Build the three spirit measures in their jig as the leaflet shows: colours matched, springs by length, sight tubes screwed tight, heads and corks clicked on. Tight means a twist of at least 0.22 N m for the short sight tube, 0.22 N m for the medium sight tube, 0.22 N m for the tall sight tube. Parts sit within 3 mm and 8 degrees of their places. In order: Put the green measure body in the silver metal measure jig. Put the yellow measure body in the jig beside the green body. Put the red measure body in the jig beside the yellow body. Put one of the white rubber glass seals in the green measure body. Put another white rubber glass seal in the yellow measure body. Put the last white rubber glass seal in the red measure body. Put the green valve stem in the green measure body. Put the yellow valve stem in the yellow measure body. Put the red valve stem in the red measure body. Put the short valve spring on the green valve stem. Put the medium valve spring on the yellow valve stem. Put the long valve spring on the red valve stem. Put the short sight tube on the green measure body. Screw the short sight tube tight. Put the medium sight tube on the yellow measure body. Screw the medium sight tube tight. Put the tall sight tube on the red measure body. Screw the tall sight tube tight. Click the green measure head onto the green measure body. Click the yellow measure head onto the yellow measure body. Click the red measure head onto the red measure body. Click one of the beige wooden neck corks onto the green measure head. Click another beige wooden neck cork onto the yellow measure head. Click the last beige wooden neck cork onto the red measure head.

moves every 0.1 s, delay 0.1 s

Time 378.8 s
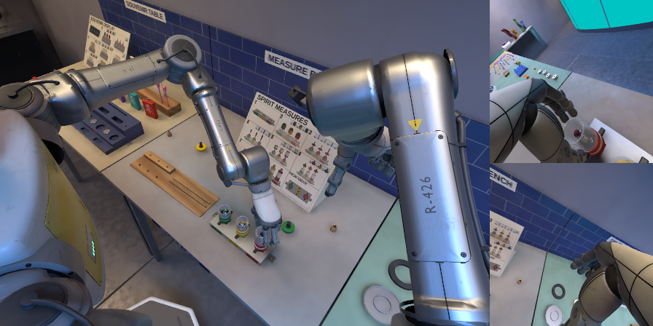C546 R552598339500600500587500549104t509490633i525612635m507613635r489613631e537581248 L516694366499600501455499589051t513483634i526415635m507416635r489456571e457592440

L497499501500462498500
L497501501500453498500
L500499500500448498500
L500499499500445498500e487563478
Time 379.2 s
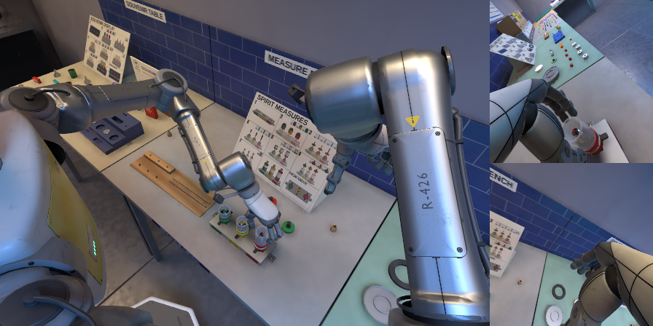C546 R552597340500600500587500549104t509490633i525612635m507613635r489613631e537582248 L516694367499600500414499551051t513483634i526415635m507416635r489456571e442620447

L500500498501444499500
L500500499501453499500
L499500499501473499500
hold
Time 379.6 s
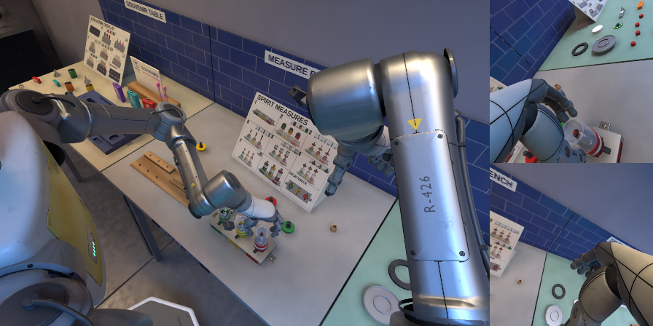C546 R552597339500600500587500549104t509490633i525612635m507613635r489613631e537582248 L517694366500600499401500483051t513483634i526415635m507416635r489456571e439643437

hold
hold
L498499500501500500500t500497500i500503500m500502500
Lt501495500i500505500m500504500
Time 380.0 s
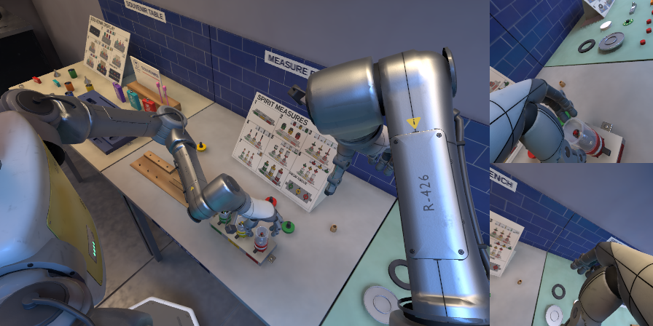C546 R552597340500600500587500549104t509490633i525612635m507613635r489613631e537582248 L516694367500600500402500480051t513483634i526415635m507416635r489456571e440645435

Li500505500
Lt501496501i500505500m500504501
Lt500497501i500505500m500504501
Lt501496500i500505500m500504500
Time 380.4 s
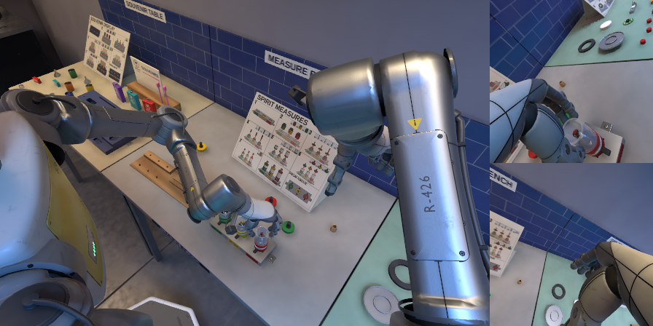C546 R552597340500600500587500549104t509490633i525612635m507613635r489613631e537582248 L516694366500600501402500480040t514478634i526422635m507421635r489456571e440645435

Lt501494500i500505500m500506500
Lt500499500i499501500m500505500
Lt500497499i499502499m500501499
L498499500500502500500t501488497i499506498m500504498r500500499
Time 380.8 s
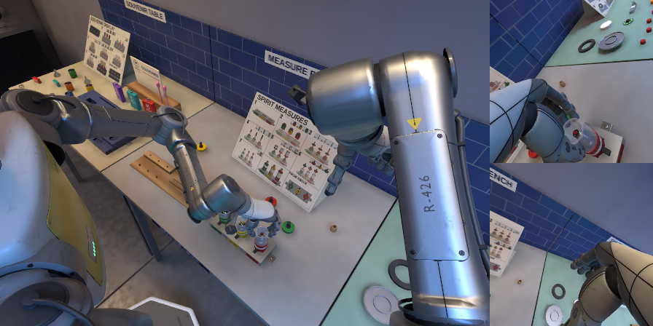C546 R552597340500600500587500549104t509490633i525612635m507613635r489613631e537582248 L516694366500600501402500480036t514477635i526424636m507425636r489456571e440645435

L498500500500504500500t502481495i499509498m500506497r500500497
L499499501500505500500t501482496i499509498m500507498
L499499501500508500500t501483496i499510498r500500497e500491507
L498499500500512500500t501484496r500500497
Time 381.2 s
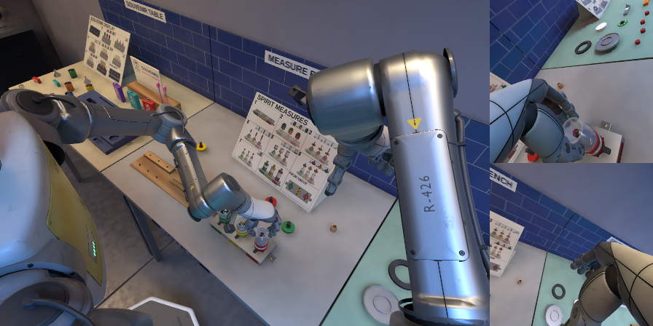C546 R552597340500600500587500549104t509490633i525612635m507613635r489613631e537582248 L516694366500600501401500486033t514474634i526425635m507425635r489456568e439644436

L498499500500518500500t501482496m500508498r500500497
L498499500499526500500t501480495i498511497m500509497r500500497
L498499500499535500500t501478494i498513497m500510496r500499497e498467522
L498499500499546500500t502477494r500499497
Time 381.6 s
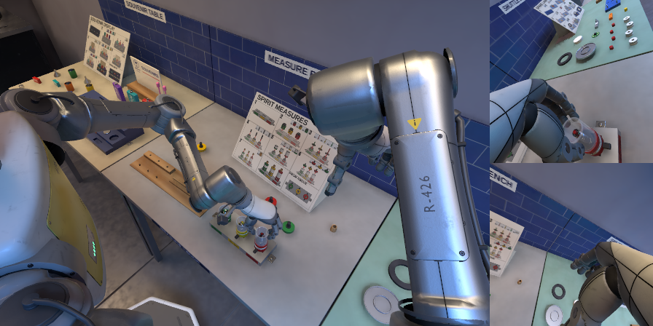C546 R552597340500600500587500549104t509490633i525612635m507613635r489613631e537582248 L516694366500600501401500516033t514474634i526425635m507425635r489456564e438638441

L498500500499551500500t502477494m500510497r500499497
L498499500499548500500t501477494r500499498
L498499500499542501500t501477494
L498500501499536501500t501477494r500498499
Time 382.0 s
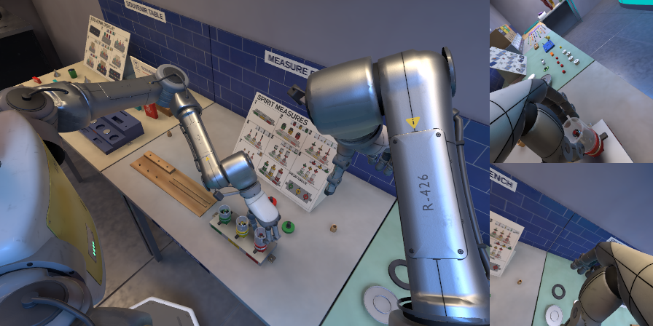C546 R552597340500600500587500549104t509490633i525612635m507613635r489613631e537582248 L516694366501600501433500574033t514474634i526425635m507426635r489455561e443617447

L500499503499529501500t501477494
Re501502502 L500499503500523500500t501477494e529460476
L499499501501521500500t501477494
L496499499500522501500t501477494
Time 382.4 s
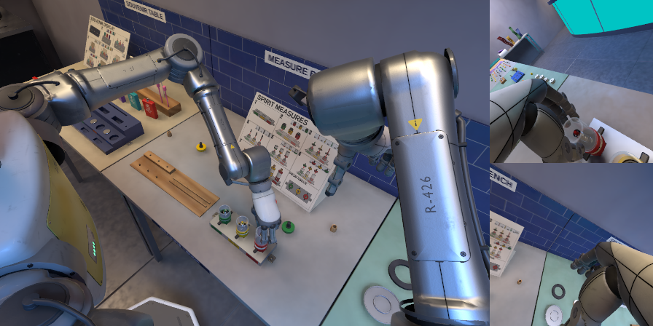C546 R553597339500600500587500549104t509490633i525612635m507613635r489613631e537582248 L517694367502600500467500594033t514474634i526425635m507426635r489453560e458591439

L496499500500528501500t501477494
L497500500500540501500t501477494e509537485
L497500500501551501500t501477494
L498500499501556501500t501477494e529523460
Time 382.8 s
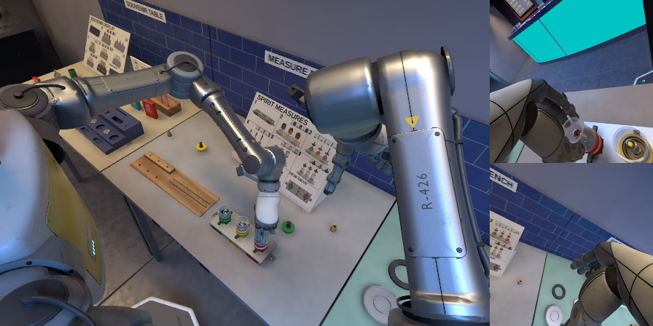C546 R552597340500600500587500549104t509490633i525612635m507613635r489613631e537582248 L516694367502600499514500599033t514474634i526425635m507426635r489453560e458602438

Re500499501 L499500499501558501500t501477494
L498500500501558501500t501477494
L498500501501557501500t501477494e529505448
L498500501502556501500t501477494
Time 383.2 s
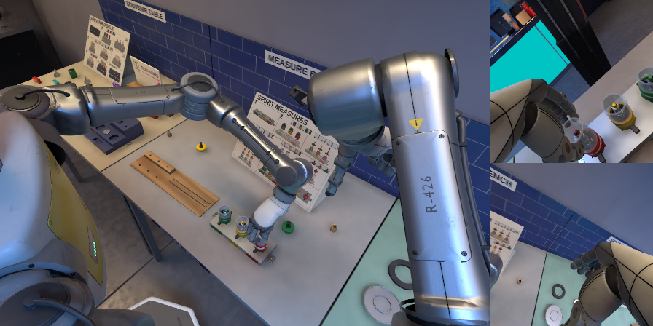C546 R553597339500600500587500549104t509490633i525612635m507613635r489613631e537581248 L516694366501600498581501558033t514474634i526425635m507426635r489453560e468609422

L498500501502557500500t501477494e521499455
L498500501502557500500t501477494
L498500501502557500500t501477494e512495470
L499499501502557499500t501477494
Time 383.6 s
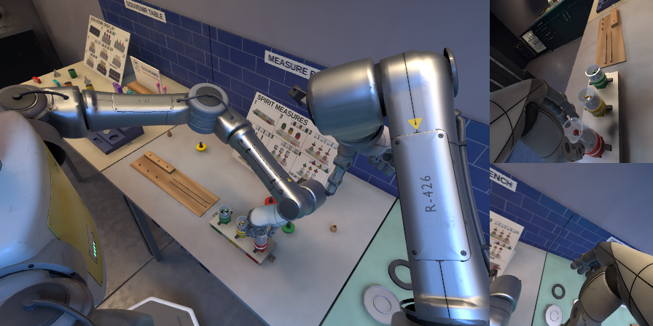C546 R552597339500600500587500549104t509490633i525612635m507613635r489613631e537581248 L516694366499600498598500482033t514474634i526425635m507426635r489453560e476608406

L499500501502549499500t501477494
L499499502502528500500t501477494
Lt501477494
L499500501501501499500t501477494
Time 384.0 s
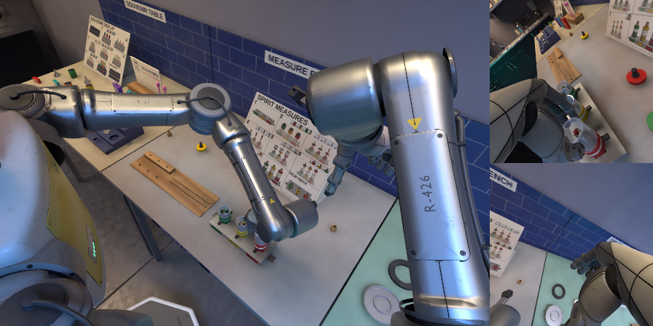C546 R552597339500600500587500549104t509490633i525612635m507613635r489613631e537581248 L516694367499600499574500433033t514474634i526425635m507426635r489453560e478605402

Lt501477494
Lt501477494
Lt500486497i499507498m500506498
Lt500498500i500501500m500501500
Lt500501500i500499500m500499500
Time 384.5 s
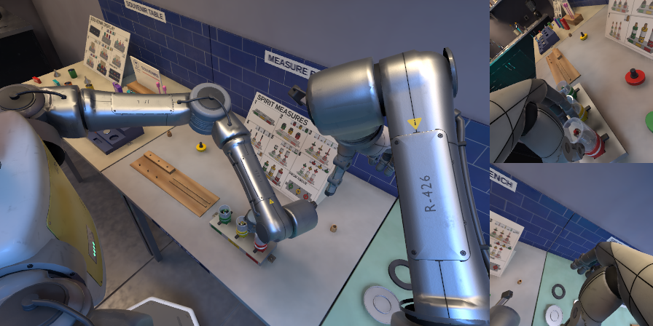C546 R552597339500600500587500549104t509490633i525612635m507613635r489613631e537581248 L516694367500600499574500433034t514475634i526425635m507425635r489453560e478605402

hold
Li500499500m500499500
Lt500500499i500499500m500499500
Lt500503500i500496500m500495500
Lt499507500i500493500m500491500r500502504
Lt499507500i499493500r500501505
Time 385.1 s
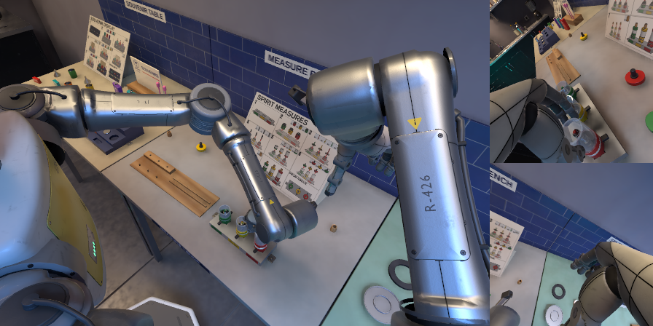C546 R552597340500600500587500549104t509490633i525612635m507613635r489613631e537581248 L516694367500600500574500433041t514479634i526421636m507421635r489453560e478605402

Lt499504500m500496500r500501506
Lt500501500r500501506
Lt500499500
L498499500500493500500r500502504
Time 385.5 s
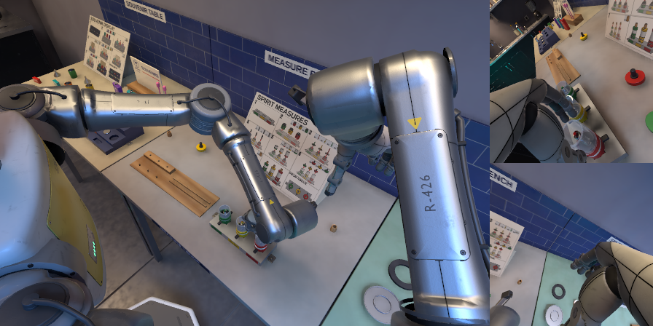C546 R552597340500600500587500549104t509490633i525612635m507613635r489613631e537581248 L516694367500600500574500433052t513484634i525416636m507415635r489455568e478605401

L498499500500475500500r500501502e500505498
L498499500500458500500
L499499501500451500500
L498499501500450500500e493508515
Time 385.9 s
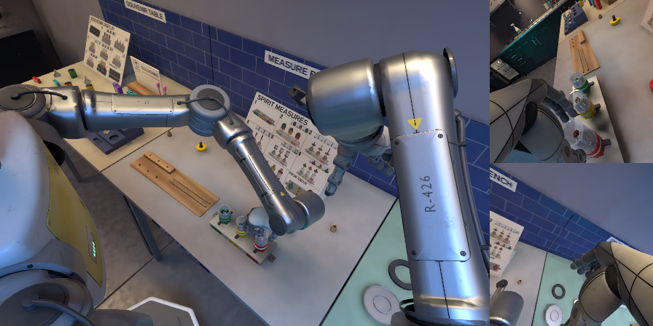C546 R552597339500600500587500549104t509490633i525612635m507613635r489613631e537581248 L516694366500600500595500468051t513483634i525415636m507415635r489457571e478607402

L498499501500450500500
L498498500499450500500e489504526
L498499500499450500500
L498499501499450500500
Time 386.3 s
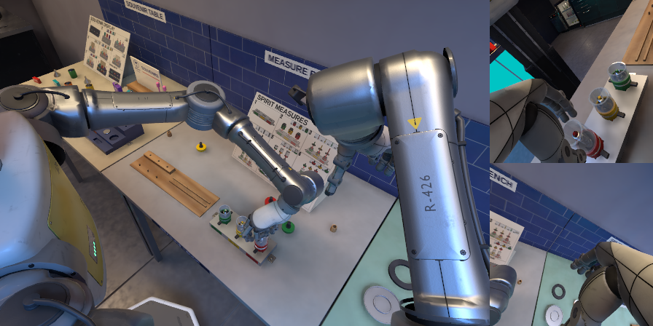C546 R552597340500600500587500549104t509490633i525612635m507613635r489613631e537581248 L516694366500600500593500537051t513483634i525415636m507415635r489457571e474609411

L498499501499450500500e476500540
L499499501499450499500
L499498500499450499500e475491538
L498498500499450499500
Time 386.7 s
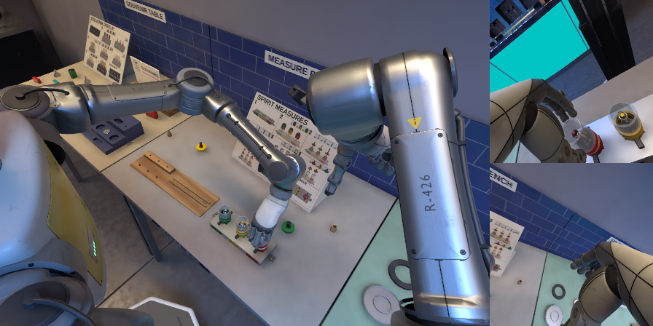C546 R552597340500600500587500549104t509490633i525612635m507613635r489613631e537581248 L516694366500600501546499589051t513483634i525415636m507415635r489457571e465608427

L499498501499450499500e478479530
L499498500498457499500
L498498500498476499500
L497499499499492499500
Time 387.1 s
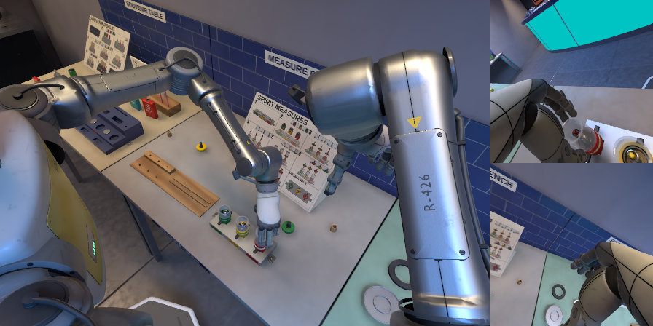C546 R552597340500600500587500549104t509490633i525612635m507613635r489613631e537581248 L516694366499600501484499599051t513483634i525415636m507415635r489457571e458600439

hold
hold
hold
Lt500497500i500503500m500503500
Lt501495500i500505500m500505500
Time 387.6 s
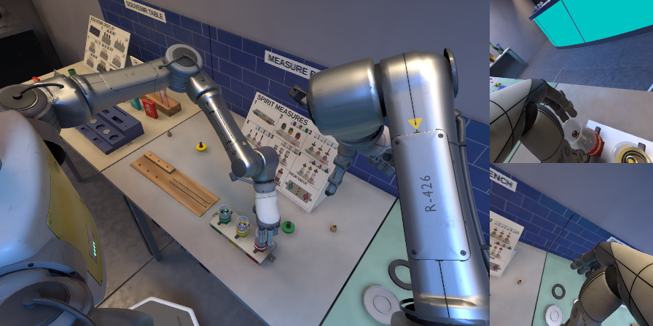C546 R552597340500600500587500549104t509490633i525612635m507613635r489613631e537582248 L516694366500600500482500598051t513483634i525415636m507415635r489457571e457598440

Li500505500m500505500
Lt501496500i500505500m500505500
Lt501496500i500505500m500505500
Li500505500m500505500
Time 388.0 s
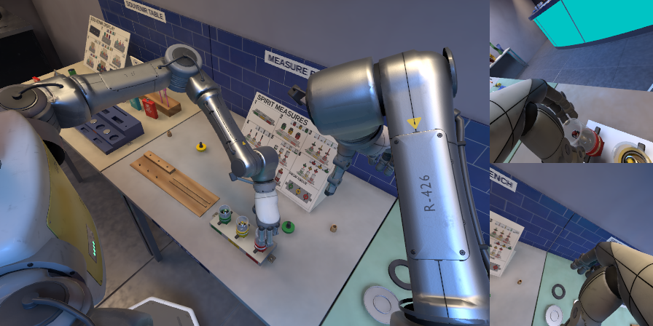C546 R552597340500600500587500549104t509490633i525612635m507613635r489613631e537581248 L516694366500600500482500598041t514478634i525421636m507421635r489457571e457598440

Lt501496500i500505500m500505500
Lt500495499i500503499m500502499
Lt501485497i499506498m500505498r500500497
Lt502477494i499510497m500509496
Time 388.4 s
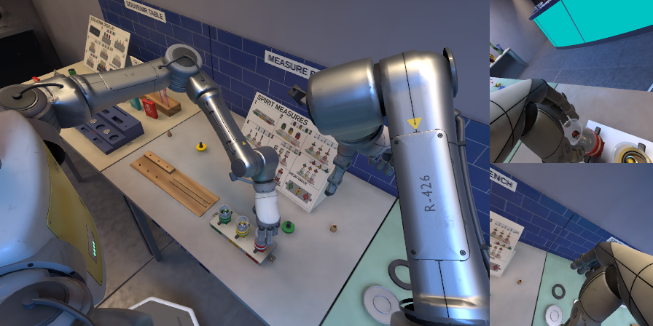C546 R552597340500600500587500549104t509490633i525612635m507613635r489613631e537581248 L516694366500600500482500598036t514477634i526425636m507425636r489457571e457598440

Lt502478494m500510496r500500497
L498499500500502500500t502478494i499512497m499511496r500500497
L498498500500504500500t502478494r500500497
L498498500499505500500t502478494r500500497
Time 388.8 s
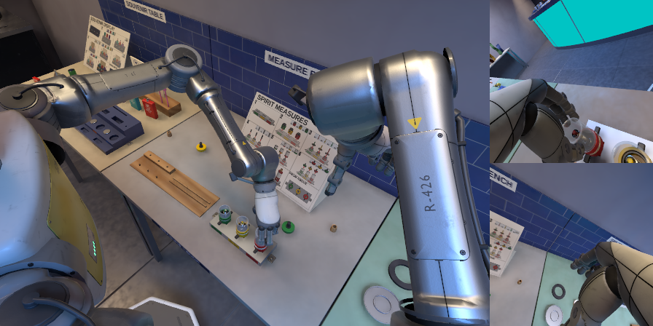C546 R552597340500600500587500549104t509490633i525612635m507613635r489613631e537581248 L516694366500600500483500599033t515474634i526425635m507425635r489456567e457598440

L499499500499507500500t502478494r500499497e503508496
L499500500500512500500t502478494r500499497
L499498500500518499500t501478494r500499497
L498499500500526500500t501478494r500499498
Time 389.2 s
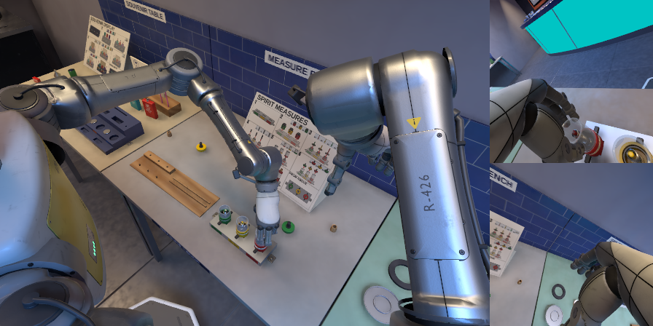C546 R552597340500600500587500549104t509490633i525612635m507613635r489613631e537582248 L516694366500600500494500600033t515474634i526425635m506425635r489456563e457601439

L498499500500534500500t501478494
L498499500501541500500t501478494r500498499e521515470
L498499500501546500500t501478494
L499499500501548500500t501478494e530507456
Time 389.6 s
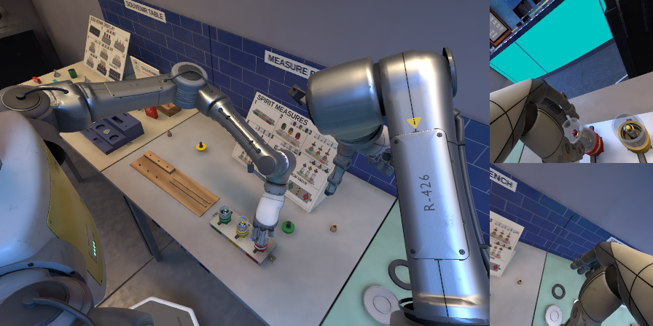C546 R552597340500600500587500549104t509490633i525612635m507613635r489613631e537581248 L516694367501600499539500592033t515474634i526425635m506425635r489454561e462608432

L498499500501548501500t501478494i498512497
L498499500501548501500t501478494e525502455
L498499500501549500500t501478494
L498499500501549500500t501478494
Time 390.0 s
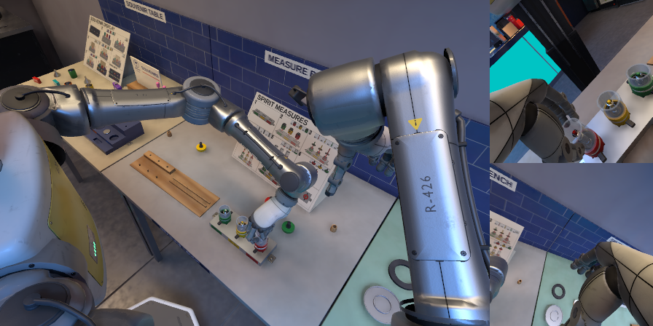C546 R553597339500600500587500549104t509490633i525612635m507613635r489613631e537582248 L516694366500600498588501547033t515474634i526425635m506425635r489453560e471610416

L498499500502549500500t501478494m501511497e514497466
L498499501502548500500t501478494
L499499501502548500500t501478494e508493479
L499499501501548500500t501478494
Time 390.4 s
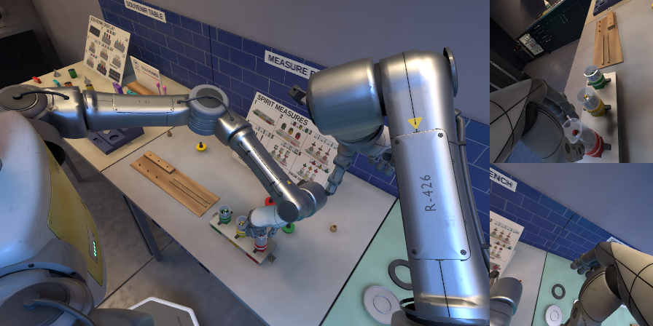C546 R552597339500600500587500549104t509490633i525612635m507613635r489613631e537581248 L516694367500600499598500480033t515474634i526426635m507425635r489453560e477608404

L498499501501541500500t501478494
L498499501501524499500t501478494e503494494
Lt501478494
Lt501478494
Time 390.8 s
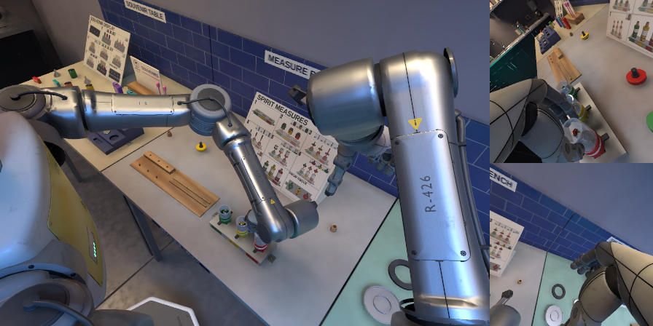C546 R552597340500600500587500549104t509490633i525612635m507613635r489613631e537581248 L516694367499600499574500433033t515474634i526426635m507425635r489453560e478606401

Lt501478494
Lt500487497i499507499m500507498
Lt500498500i500501500m500501500
Lt500501500i500499500m500499500
hold
Li500499500m500499500
Lt500500499i500499500m500499500
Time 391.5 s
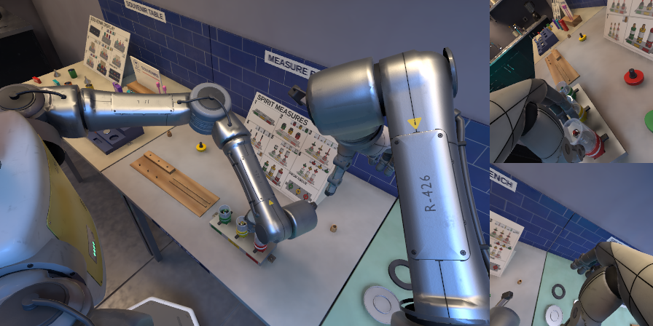C546 R552597340500600500587500549104t509490633i525612635m507613635r489613631e537581248 L516694367500600500573500432037t514477634i526424635m507423636r489453560e478605401

Lt499503500i500496500m500496500
Lt499508500i500492500m500492500r500502504
Lr500501505
Lt499504500r500501506
Lt500500501r500501506
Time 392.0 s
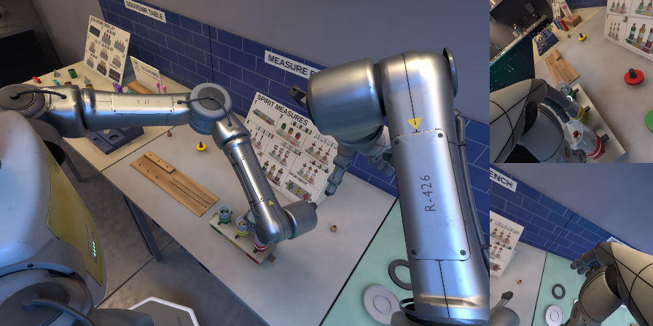C546 R552597340500600500587500549104t509490633i525612635m507613635r489613631e537581248 L516694367500600500573500432052t513484634i526416636m507415636r489455565e478605401

hold
L499499500500493500500t500499500r500501504
L498499500500475500500r500501502
L498499500500459500500
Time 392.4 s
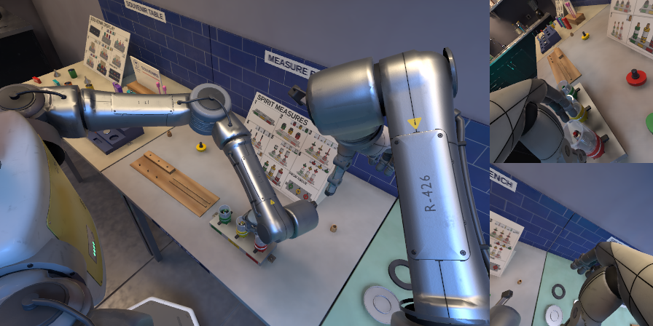C546 R552597340500600500587500549104t509490633i525612635m507613635r489613631e537581248 L516694367500600500578500438052t513483634i526416636m507415636r489456571e478605401

L498500501500452500500e496510507
L498499501499451500500
L498499501499450500500
L498499501499450500500e489505526
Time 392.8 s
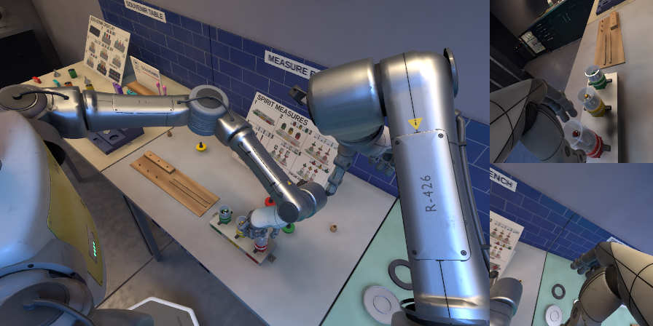C546 R553597340500600500587500549104t509490633i525612635m507613635r489613631e537581248 L516694366500600500600500500052t513483634i526416636m507415636r489457571e476609405

L498499501499450500500
L499498500499451500500
L499498500499450500500e478501538
L498499501499450500500
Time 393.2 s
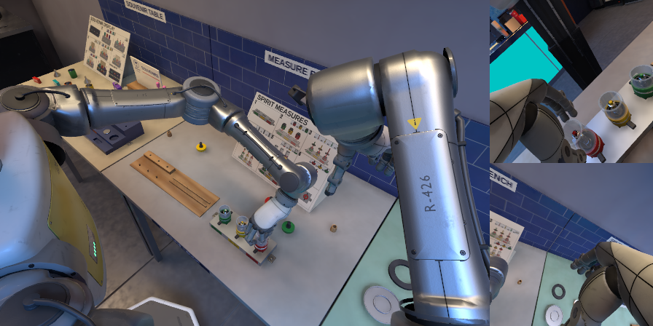C546 R552597340500600500587500549104t509490633i525612635m507613635r489613631e537582248 L516694366500600500576500565052t513483634i526416636m507415636r489457571e470610418

L498498501499451499500e474493539
L498499501499451499500
L499499501499450499500e479481530
L498499500499457499500
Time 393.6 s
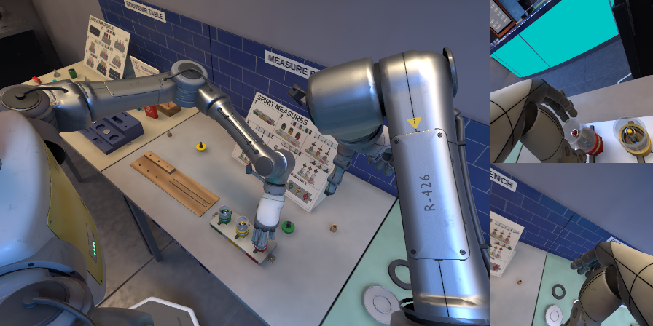C546 R552597340500600500587500549104t509490633i525612635m507613635r489613631e537581248 L516694366500600501516499599052t513483634i526416636m507415636r489457571e461606434

L498497499498476499500
L498498499
hold
L498500501500500499500
